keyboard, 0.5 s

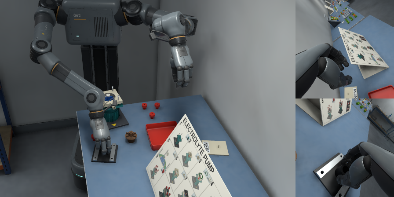R -162 1028 1084, 0 100 1, 29 1 -96, 29, tips 17 24 124, 26 70 125, 6 70 125, -13 40 67. L 130 700 1105, 0 100 1, -34 -1 94, 24, tips 17 -26 124, 25 -67 124, 6 -67 124, -13 -41 66. Base. Camera 1066, 1 58 82, 100 -2 0

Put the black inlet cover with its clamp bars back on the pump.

R> x21 thumb 2 23 -8 index -1 -12 -3 middle 0 -11 -5 ring 0 0 -2
